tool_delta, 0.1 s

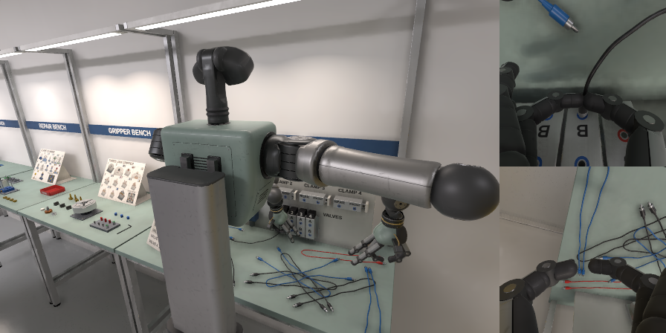R 406 574 731, 2 100 8, -99 0 14, 11, tips 0 -15 129, 23 102 130, 0 13 130, -23 102 130. L 118 738 1193, 13 97 20, -81 -1 59, 0, tips 0 9 129, 23 -78 145, 0 -6 130, -23 -88 141. Base. Camera 793, -2 31 95, 100 5 0

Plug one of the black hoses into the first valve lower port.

R499499501500500500501t500500500i500501499m500500499r500501499 L490496501500499499500t500488492i500500500m500519486r500499499 B500500500
